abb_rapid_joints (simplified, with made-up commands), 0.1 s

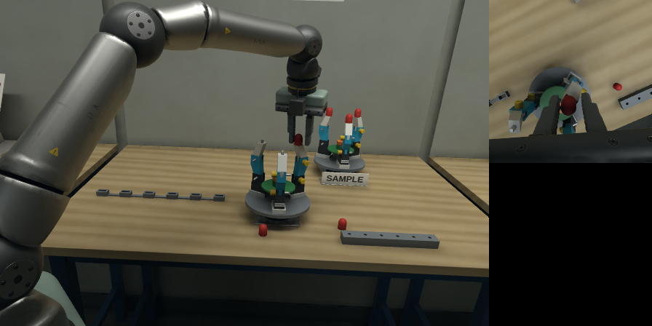R joints -21 39 -35 65 27 75 -37, 685 30 200, 14 6 -99, 41 -91 0, 29. Torso joints 461. Base. Camera 19 -498 465, 63 68 -37, 74 -67 3
MoveAbsJ [-20.7,39.3,-35.5,64.9,27.1,74.6,-36.8], v10, fine, tool0;
g_MoveTo 28.7;
Set_torso [461.0];
Set_base [0.0,0.0,0.0];

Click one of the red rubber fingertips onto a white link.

MoveAbsJ [-20.9,39.2,-35.5,65.1,27.0,74.5,-36.7], v10, fine, tool0;
